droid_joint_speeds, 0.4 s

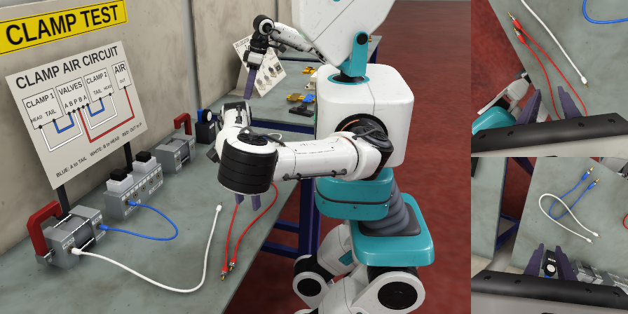R joints 136 87 -109 114 -83 102 -152, 388 -431 192, 24 0 -97, 0 100 0, 30. L joints 111 47 -103 130 108 -76 -39, 313 130 84, -6 -13 -99, 88 -48 0, 44. Torso joints 270. Base. Camera 177 1015 677, 16 -87 -46, -99 -16 -4

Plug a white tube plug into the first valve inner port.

[0.00, 0.00, 0.00, 0.00, 0.00, 0.00, 0.00, 0.76, -0.14, -0.09, 0.03, -0.33, 0.02, 0.16, 0.15, 0.76, 0.000, 0.000, 0.000, 0.000]
